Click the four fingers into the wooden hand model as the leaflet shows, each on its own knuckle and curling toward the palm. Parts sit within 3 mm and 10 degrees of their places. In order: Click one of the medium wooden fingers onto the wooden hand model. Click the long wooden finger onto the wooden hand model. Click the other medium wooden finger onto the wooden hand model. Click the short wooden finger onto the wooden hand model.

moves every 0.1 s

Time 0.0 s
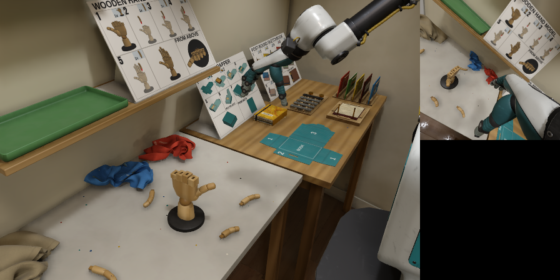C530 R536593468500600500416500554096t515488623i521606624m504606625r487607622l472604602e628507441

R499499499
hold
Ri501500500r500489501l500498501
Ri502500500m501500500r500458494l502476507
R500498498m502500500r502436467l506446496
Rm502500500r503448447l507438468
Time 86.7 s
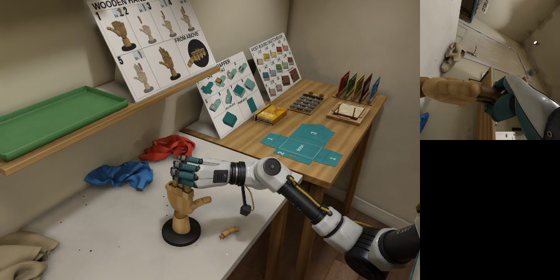C530 R480637444415511551448467421010t516536623i520561625m504562625r488559622l472561609e595659393

R500494498
hold
hold
Ri500486495r500496499
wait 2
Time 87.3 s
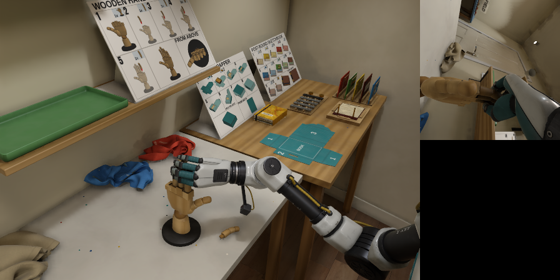C530 R480637444415510551448467421010t518536623i520561624m504562625r488557622l472561609e595658393

R500497498t501522491r500499499
R500499498t500517494i500490497m500496499
Rt500506498i500497499m500499499r501500500
Rt500499500i500501500m500501500r500501500l500501500
Rt500497500i500503500m500503500r500503500l500504500
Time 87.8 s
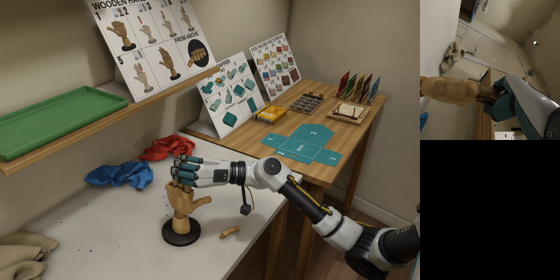C530 R480637444415510551449467421013t517534624i521562625m504562625r488558621l472561609e595658393

Rt500496500i500505500m500505500r500505500l500506500
Rt499482500i500516500m500514500r500519500l500515500
Rt498482500i500513500l501513500
Rt498487500i500509500l501512500
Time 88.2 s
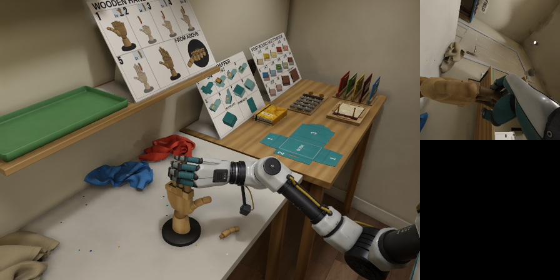C530 R480637444415510551449467421039t516520624i521575625m504574625r488573621l472574610e595658393

Rt499496500
hold
R501498498m500501501
R505498494
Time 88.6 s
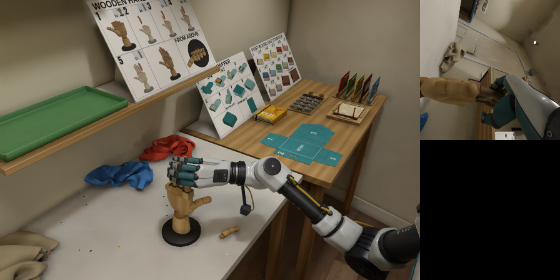C530 R480637444415510551449467421046t515516624i521577625m504577625r488577621l473580610e595658393

R510497490
R518496484
R525495480
R532494477
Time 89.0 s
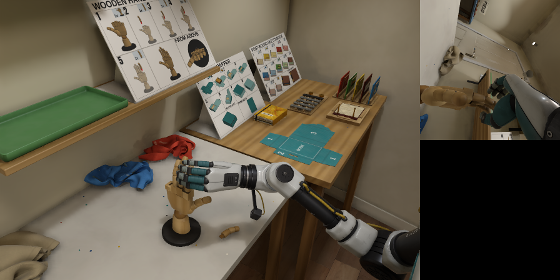C530 R488636438415510551448467421046t515516624i521577625m504578626r488577621l473580610e603659392

R532494476
R521495483
R508497492
hold
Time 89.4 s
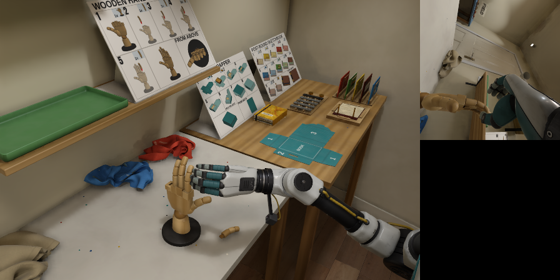C530 R495635432415510551448467421046t515516624i521577625m504578626r488577621l473580610e616658392

hold
hold
hold
hold
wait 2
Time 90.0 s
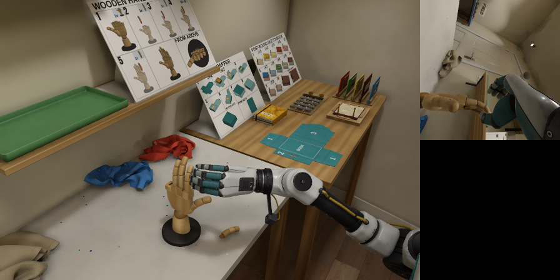C530 R495635433415510551449467421046t515516624i521577625m504578626r488577621l473580610e616658392

R505494496498499497500
R511489493496498494500t500501500m500499499
R516487490493498490500m500499500
R518489489490499487500l500499500
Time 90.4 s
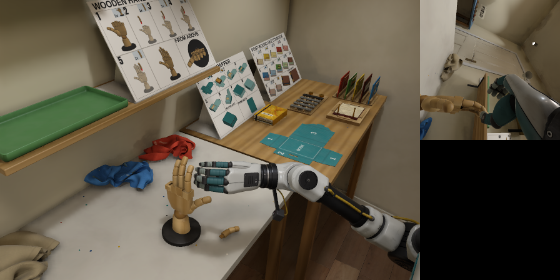C530 R498633431415517549448467421045t515516624i521577625m504577625r488577621l473580610e620655395

R518493492488501486500t500505500i500498500m500499500
R517497496488503486500t500500501i500501501r500499500
R515499500488505487500t500504500i500499500m500498499
R513500503488507489500t499500500m500499500
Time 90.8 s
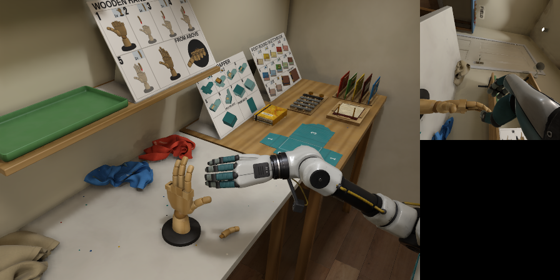C530 R505632429421540546440465428043t515519624i521577625m504576625r488577621l473579610e627648401

R512502506488509490500t500499500i500499500
R511503508488510490500t500498500r500499500l500499500
R510504510488511491500t500499500
R509503512488512493500t500501500
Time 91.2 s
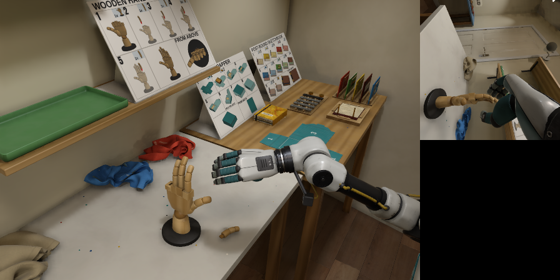C530 R512634433435560547426464444042t515518624i521576625m504575625r488576621l473578610e629644403

R508503513488512494500t500501500i500499500
R507503515488513495500r500499500l500499500
R506504515488514496500m500499500
R505504515489514497500t500501500m499500500
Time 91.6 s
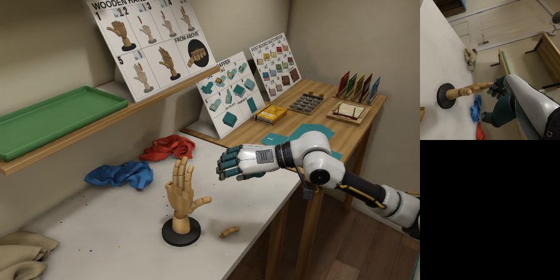C530 R515637439448572546415461465041t515519624i521575625m504575625r488575621l473577610e628644404

R505504514489514498500t500505500i500497500m500499500
R504506514489514498500t499500500i501500500l500499500
R504509512488514498500t500504500i500497500m500498500
R504510511488514499500t500499500i501500500m500499500r500499500
